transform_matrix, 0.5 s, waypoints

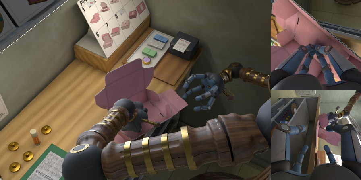R 412 -233 805, 40 91 -10, 68 -22 70, 100, tips 0 -60 179, 59 0 179, 0 60 179, -60 0 179. L 557 37 824, 9 -48 -87, -81 48 -34, 0, tips 0 7 179, 9 -2 180, 1 -12 180, -9 -2 180. Base. Camera 171 737 1983, 32 -56 -77, -85 -53 4
right matrix: -0.619 0.675 0.402 0.412 0.346 -0.224 0.911 -0.233 0.705 0.702 -0.095 0.805; gripper: 0.100; thumb: 0.000 -0.060 0.179; index: 0.059 0.000 0.179; middle: 0.000 0.060 0.179; ring: -0.060 0.000 0.179
left matrix: -0.582 -0.808 0.091 0.557 -0.738 0.478 -0.476 0.037 0.341 -0.344 -0.875 0.824; gripper: 0.000; thumb: 0.000 0.007 0.179; index: 0.009 -0.002 0.180; middle: 0.001 -0.012 0.180; ring: -0.009 -0.002 0.180
base: 0.000 0.000 0.000

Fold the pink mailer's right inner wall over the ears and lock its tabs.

right matrix: -0.637 0.673 0.376 0.415 0.312 -0.220 0.924 -0.220 0.705 0.706 -0.070 0.739; index: 0.060 0.000 0.179
left matrix: -0.581 -0.809 0.091 0.557 -0.739 0.478 -0.475 0.036 0.341 -0.343 -0.875 0.819; thumb: 0.000 -0.017 0.163; index: -0.027 0.000 0.153; middle: 0.000 0.024 0.153; ring: 0.027 0.000 0.153
